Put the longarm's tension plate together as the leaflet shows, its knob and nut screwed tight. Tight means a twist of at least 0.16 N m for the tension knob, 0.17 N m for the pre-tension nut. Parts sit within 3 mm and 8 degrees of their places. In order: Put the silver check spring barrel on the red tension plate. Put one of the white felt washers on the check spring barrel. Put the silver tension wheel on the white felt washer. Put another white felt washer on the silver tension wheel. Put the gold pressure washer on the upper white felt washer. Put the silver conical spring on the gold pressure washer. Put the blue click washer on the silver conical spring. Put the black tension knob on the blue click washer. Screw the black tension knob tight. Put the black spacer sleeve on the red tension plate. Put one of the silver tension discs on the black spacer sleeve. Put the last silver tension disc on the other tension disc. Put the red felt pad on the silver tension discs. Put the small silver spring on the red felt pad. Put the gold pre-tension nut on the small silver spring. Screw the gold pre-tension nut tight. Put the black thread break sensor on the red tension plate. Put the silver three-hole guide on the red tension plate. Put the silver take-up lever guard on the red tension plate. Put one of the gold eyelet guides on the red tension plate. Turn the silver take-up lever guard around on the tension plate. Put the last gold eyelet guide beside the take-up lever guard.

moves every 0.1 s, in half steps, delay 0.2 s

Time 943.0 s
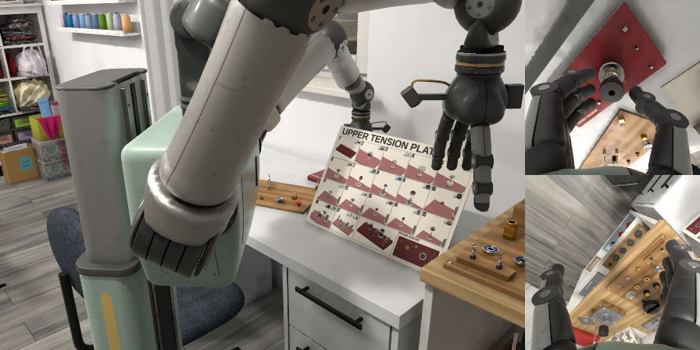C522 R570565408500600500512500599126t500425645i523574647m500574647r477574647e506499368 L576635623500600500492500400044t500531645i523471646m500470646r477470646e539529559

L500498500502400500500
L498496500500396500500
L498496498500396500500
L498498498502396500500
L498498500502398500500
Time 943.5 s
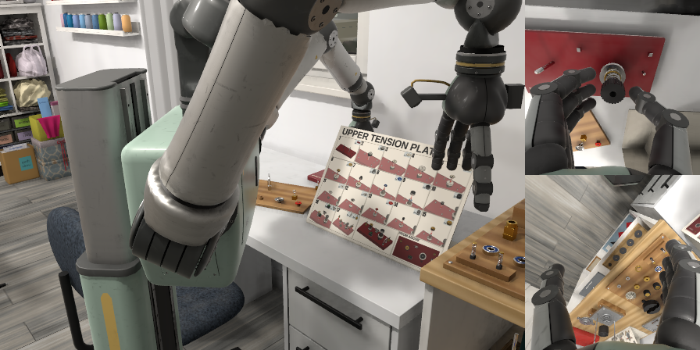C522 R570565408500600500512500599126t500425645i523574647m500574647r477574647e506499368 L576635623500600500570500429044t500531645i523470646m500470646r477470646e533526563

L498496500500396500500
L498496500500396500500
L498496500500398500500
L498496500500398500500
L498498498500398500500
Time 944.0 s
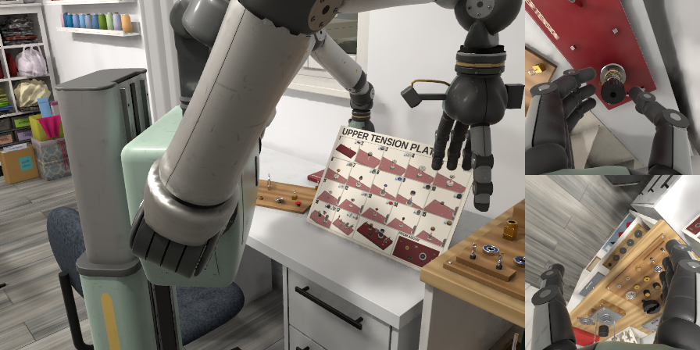C522 R570565408500600500512500599126t500425645i523574647m500574647r477574647e506499368 L576635624500600500598500520044t500531645i523470646m500470646r477470646e526525568

L498498498502398500500
L498498498502398502500
L498498498500396500500e493516516
L498498498500396500500
L496496498500398500500
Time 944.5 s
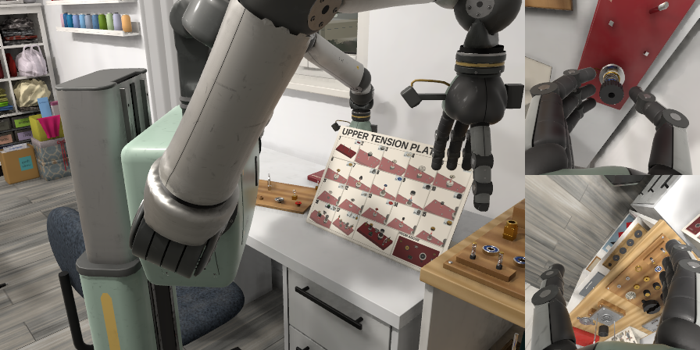C522 R570565408500600500512500599126t500425645i523574647m500574647r477574647e506499368 L576635624500600500539500592044t500531645i523470646m500470646r477470646e520528574

L498496498500396500500
L498498498500396500500
L498498498500398500500
L498496498500396500500
L498496498500396500500
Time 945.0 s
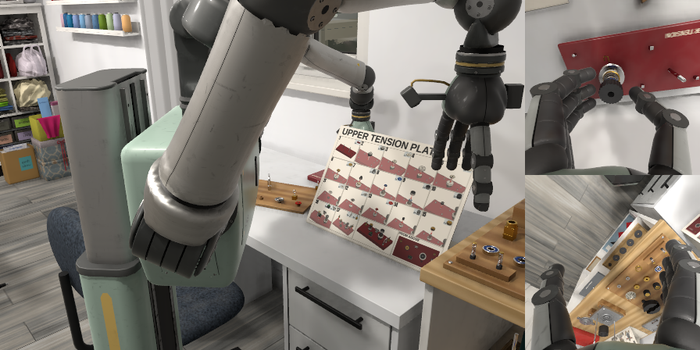C522 R570565408500600500512500599126t500425645i523574647m500574647r477574647e506499368 L576635623500600500445500584044t500531645i523470646m500470646r477470646e517533579

L496498496500396500500
L496498498500396500500
L498498498500398500500
L498498498500396500500
L496498496500396500500e500518508
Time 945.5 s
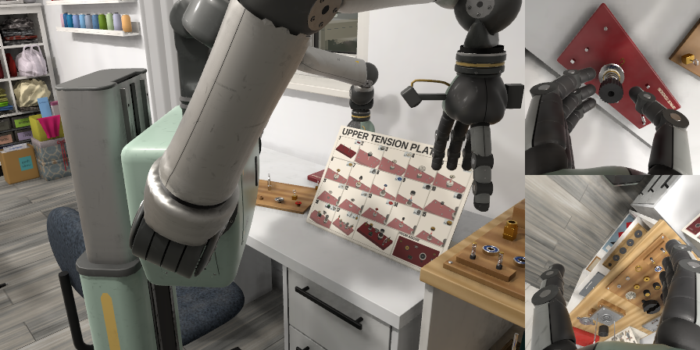C522 R570565408500600500512500599126t500425645i523574647m500574647r477574647e506499368 L576635623500600500400500501044t500531645i523470646m500470646r477470646e514540584

L496498496500396500500e502508502
L498496498500404500500e504506500
L498496498500416500500e504510502
L498498498500434500500
L498498498500454500500
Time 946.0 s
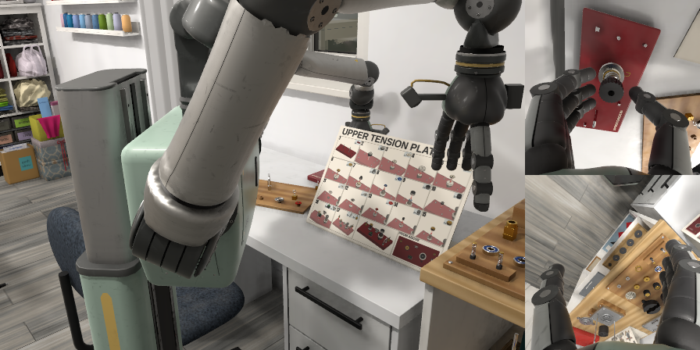C522 R570565408500600500512500599126t500425645i523574647m500574647r477574647e506500368 L576635623500600500442500419044t500531645i523470646m500470646r477470646e513544586

L498498498500472500500
L498498498500488500500
hold
hold
Lt500498499i500501500m500501500r500501500
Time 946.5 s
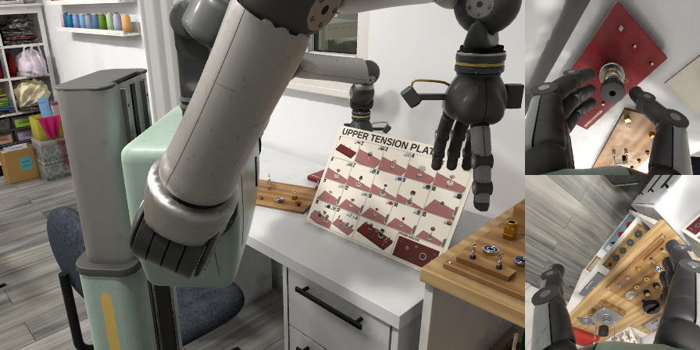C522 R570565408500600500512500599126t500425645i523574647m500574647r477574647e506500368 L576635623500600500477500403044t500531645i523470646m500470646r477470646e513546587

Lt500494499i500505500m500505500r500505500
Lt500491500i500508500m500508500r500508500
Lt500496500i500505500m500510500r500505500
Lt500496500i500505500m500504500r500505500
Lt500496500i500504500r500505500
Lt500496499i500501500r500501500
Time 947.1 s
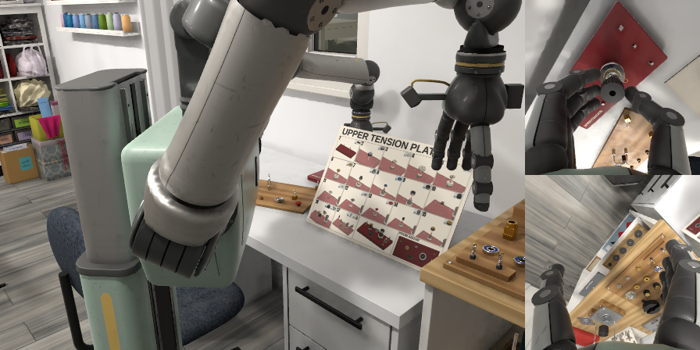C522 R570565408500600500512500599126t500425645i523574647m500574647r477574647e506500368 L576635623500600500477500403030t500525645i523477646m500478646r477477646e513546587

Lt500492498i500503499m500504499r500502499
L498498498500502500500t500488496i500504498m500507498r500503498
L498498498500510498500t500489496
L498496500502522498500t500489496i500504499m500509498r500504499
L498496500502538500500
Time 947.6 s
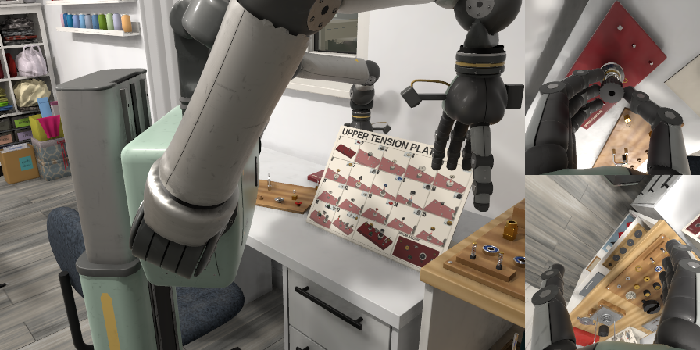C522 R570565408500600500512500599126t500425645i523574647m500574647r477574647e506500368 L576635623499600499476499403027t500522644i523482645m500477646r477481645e513546587

L498496500500554500500
L498496498500572500500
L498496498500584500500m500510497r500501500
L498496498500588500500
L498496498500590500500t500490497i500501500m500511497
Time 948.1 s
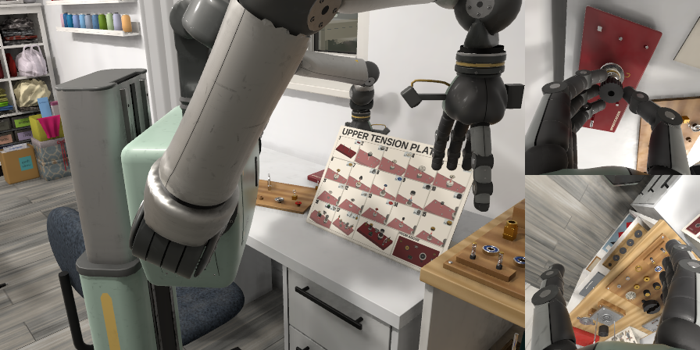C522 R570565408500600500512500599126t500425645i523574647m500574647r477574647e506500368 L576635623500600500433500426027t500521644i523485645m500477647r477485644e513544586

L498496498500592500500
L498496498500590500500
L498496498500590500500e513476484
L498496498500592500500e515474481
L498498496500592500500
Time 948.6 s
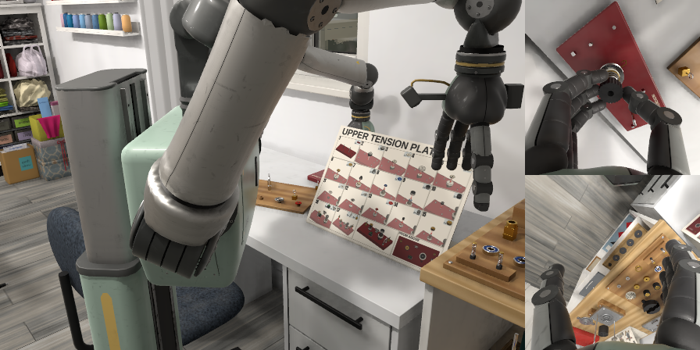C522 R570565408500600500512500599126t500425645i523574647m500574647r477574647e506500368 L576635623500600500400500502026t500521644i523486644m500477647r477485644e514539584

L496498496500592500500
L496498496500592500500
L496498496500590500500
L496498496500590500500
L496498496500590500500
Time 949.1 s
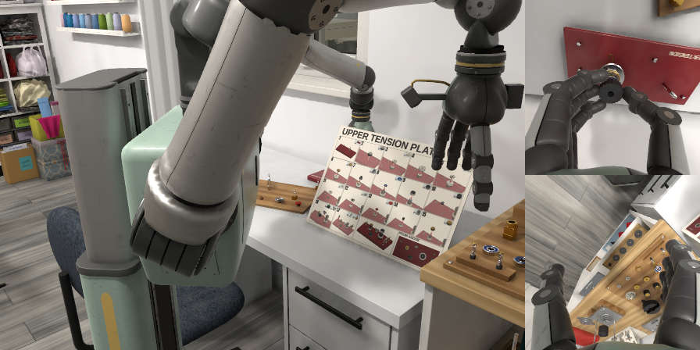C522 R570565408500600500512500599126t500425645i523574647m500574647r477574647e506499368 L576635624500600500437500577026t500521644i523486644m500477647r477485644e517532579

L496498496500590502500
L496498496500592502500
L496498496500590500500
L494498496500592500500e521488477
L494498496500592500500e523490475
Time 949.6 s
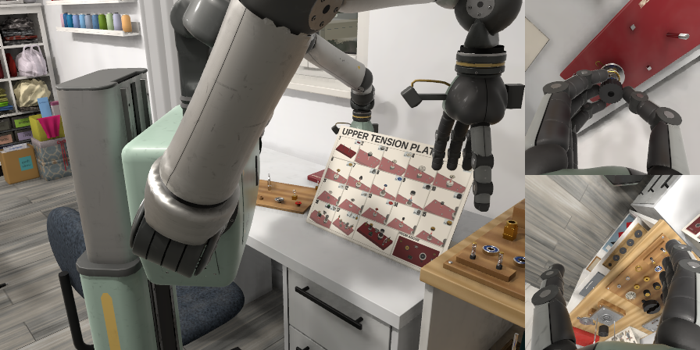C522 R570565408500600500512500599126t500425645i523574647m500574647r477574647e506499368 L577635624500600500517500599026t500521644i523486644m500477647r477485644e521528574

L494498496500590500500
L494498498500590500500
L494498498500592500500t500489496m500511497r500501500
L494498498500592500500
L494498500500590500500
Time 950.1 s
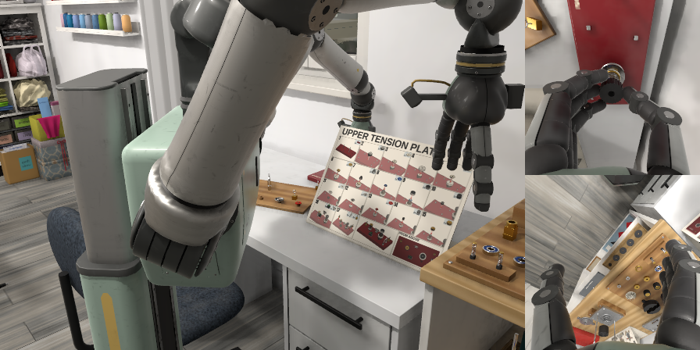C522 R570565408500600500512500599126t500425645i523574647m500574647r477574647e506499368 L577635623500600500586500552026t500521644i523486644m500477647r477485644e526525568

L494498500500590500500
L494498500500590500500
L494498500500590500500
L494498500500590498500
L494498500500590498500
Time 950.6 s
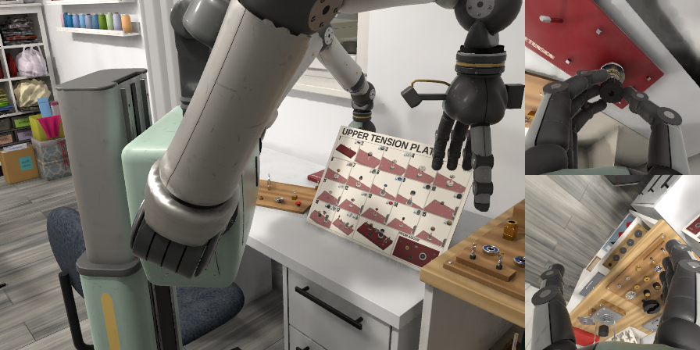C522 R570565408500600500512500599126t500425645i523574647m500574647r477574647e506499368 L577635623500600500595500468026t500521644i523486644m500478647r477486644e531525564

L494498500502590500500
L496498500502592500500
L496498502500592500500
L496498502500592500500
L496498500500590498500
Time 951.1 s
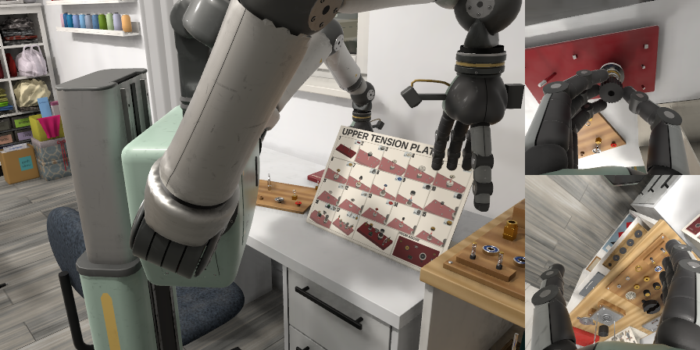C522 R570565408500600500512500599126t500425645i523574647m500574647r477574647e506499368 L577635623500600500537500407026t500521644i523486644m500477647r477486644e537527560

L496498500500590498500e506508500
L496498500500586500500e504508504
L498498500500576500500
L498498500500562500500t500491497m500512496
L498498500500544500500
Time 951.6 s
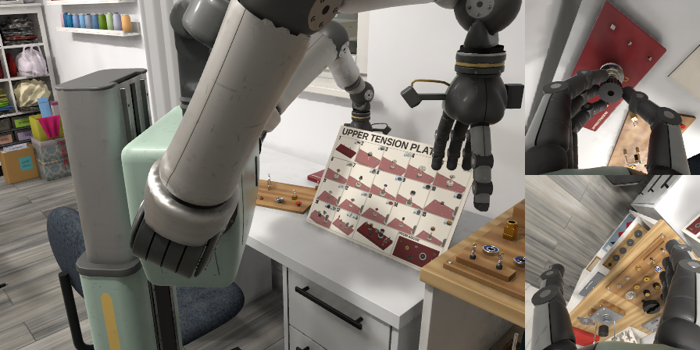C522 R570565408500600500512500599126t500425645i523574647m500574647r477574647e506499368 L576635623500600500457500410026t500521644i523486644m500477647r477486644e540530558

L498498500500530500500
L498496500500516500500
hold
hold
Lt500492498m500510498
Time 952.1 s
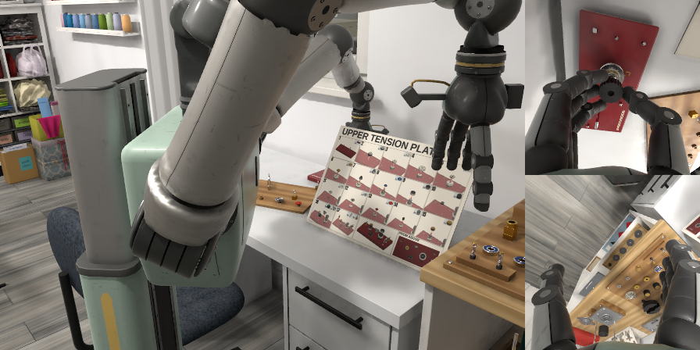C522 R570565408500600500512500599126t500425645i523574647m500574647r477574647e506499368 L576635623500600500431500428026t500521644i523486644m500477647r477486644e543532557

Lt500497499m500503499
Lt500501500m500499500
L498498498i500499500r500499500
Lt500501500i500498500m500499500r500498500
Lm500499500
Lt500503500i500496500m500497500r500496500
Lt500508500i500490501m500494500r500490501
Lt500509500i500488502m500494500r500488502
Lt500506501m500497500r500490502
Lt500503500i500494501r500494501
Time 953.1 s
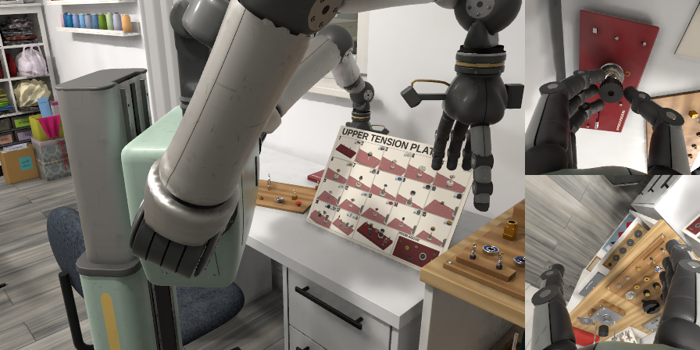C522 R570565408500600500512500599126t500425645i523574647m500574647r477574647e506499368 L576635623500600500431500427035t500525645i523481645m500472647r477481645e543532557

hold
L498498498500498500500m500501500r500498500
L498496498500486500500
L498496498500470498500i500499500
L498498498500450498500
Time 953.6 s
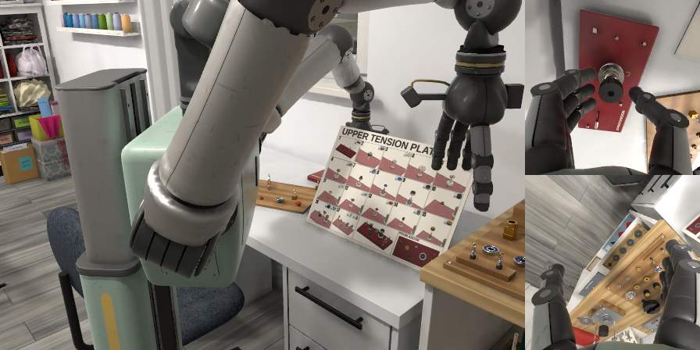C522 R570565408500600500512500599126t500425645i523574647m500574647r477574647e506499368 L576635623500600500432500427044t500531645i523471646m500469647r477471646e543532557

L500498498500432500500
L500498498500414500500
L498498498500400500500
L498498498500394500500
L500496498502394500500
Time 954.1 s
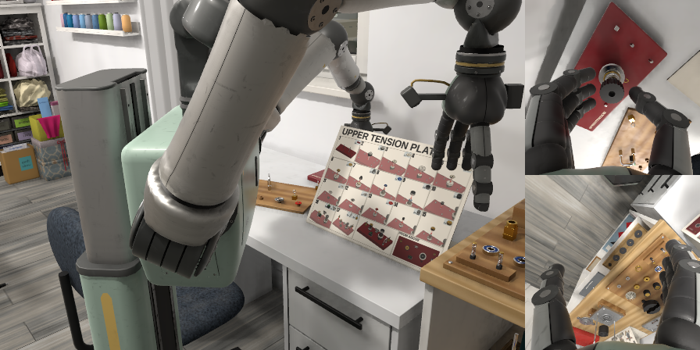C522 R570565408500600500512500599126t500425645i523574647m500574647r477574647e506499368 L576635623500600500478500402044t500531645i523470646m500470647r477470646e539529559

L498496498500396500500
L498496500500396500500
L498498500500394500500
L498498498500396500500
L498496498502396500500
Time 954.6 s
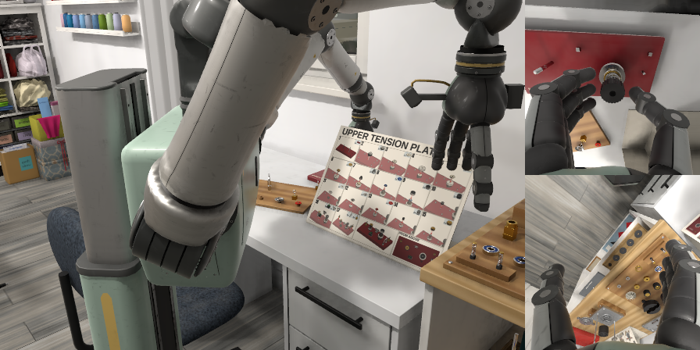C522 R570565408500600500512500599126t500425645i523574647m500574647r477574647e506499368 L576635623500600500570499429044t500531645i523470646m500470647r477470646e532526564

L498496498502394502500
L498496498500394500500
L498498500500396500500
L498498500500396500500
L498498500500394500500
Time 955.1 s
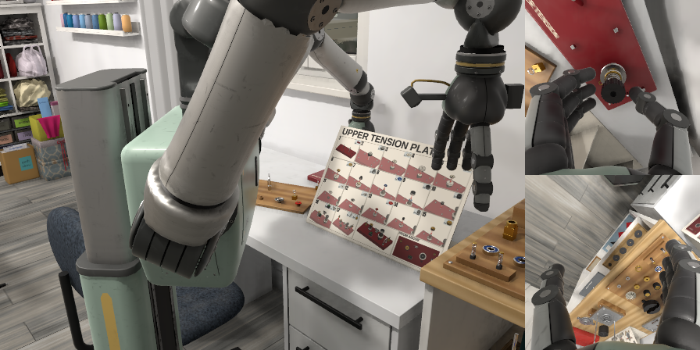C522 R570565408500600500512500599126t500425645i523574647m500574647r477574647e506499368 L576635623500600500598500521044t500531645i523470646m500470647r477470646e525525569

L498496498500394500500
L498496498500394500500
L498498498500396500500
L498498498500396502500
L498498498500394502500e496520514
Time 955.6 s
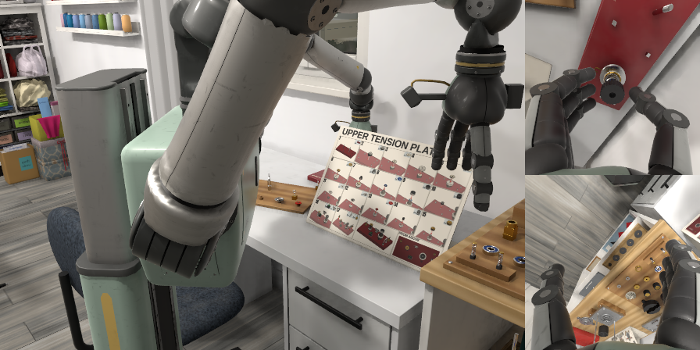C522 R570565408500600500512500599126t500425645i523574647m500574647r477574647e506499368 L576635623500600500536500593044t500531645i523470646m500470647r477470646e519529575

L498498498500392500500e494520514
L498498498500394500500e493524518
L496498498500396500500e495526518
L498496498500394500500
L498498498500394500500
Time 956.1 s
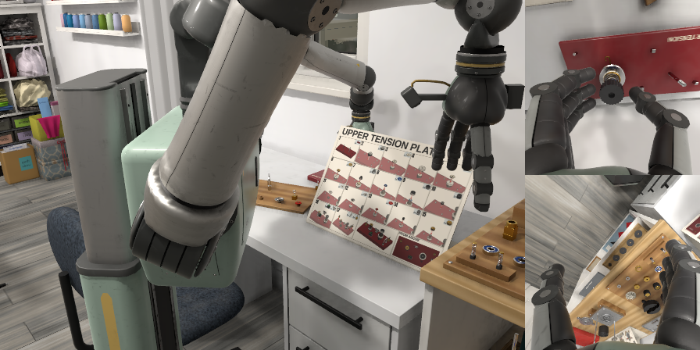C522 R570565408500600500512500599126t500425645i523574647m500574647r477574647e506499368 L576636623500600500441500581044t500531645i523470646m500470647r477470646e516534580

L498498498500396500500
L496498496500396500500
L498496496500394500500
L498496498500394500500
L498498498500394502500e506514504
